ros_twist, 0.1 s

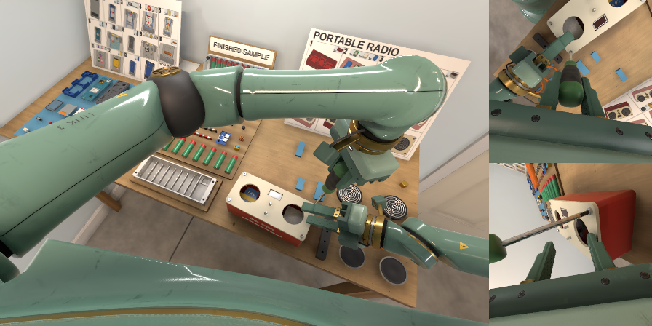R 320 -109 104, 27 87 -42, -13 -40 -91, 49. L 355 -133 238, 1 2 -100, 92 39 2, 28. Base. Camera 108 12 638, 52 9 -85, 17 -98 0

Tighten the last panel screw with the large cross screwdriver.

right_twist: {linear: {x: 0.000, y: 0.000, z: 0.000}, angular: {x: 0.00, y: 0.00, z: 0.00}}
right_gripper: {position: 0.050}
left_twist: {linear: {x: -0.002, y: 0.000, z: 0.030}, angular: {x: 0.00, y: -0.01, z: 0.94}}
left_gripper: {position: 0.019}
cmd_vel: {linear: {x: 0.000, y: 0.000}, angular: {z: 0.00}}
